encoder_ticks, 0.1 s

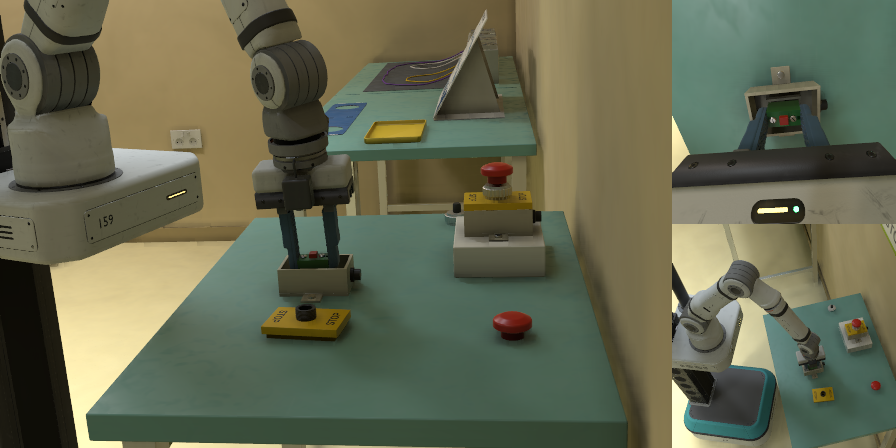R joints 9 34 117 11 30 -130, 522 -55 41, 1 10 -100, 93 35 4, 37. Torso joints 538. Camera 1097 -953 382, -50 82 -27, 86 50 -7
2156,2436,3380,2175,2388,570,37,538

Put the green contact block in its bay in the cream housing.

2126,2438,3382,2057,2373,702,0,538
